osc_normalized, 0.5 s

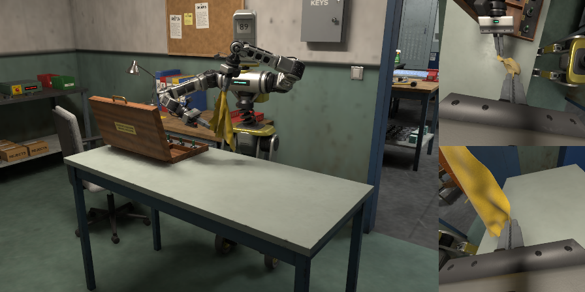R 466 0 202, -9 91 -41, 100 8 -4, 2. L 423 74 382, -4 -32 -95, -99 16 -2, 2. Base. Camera 2037 950 680, -83 -47 -30, -49 87 -1

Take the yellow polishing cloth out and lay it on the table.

[0.069, -0.177, 0.134, -0.414, -0.098, -0.142, 1.00, 0.194, 0.168, -0.098, 0.077, -0.124, 0.024, 1.00, 0.000, 0.000, 0.000]
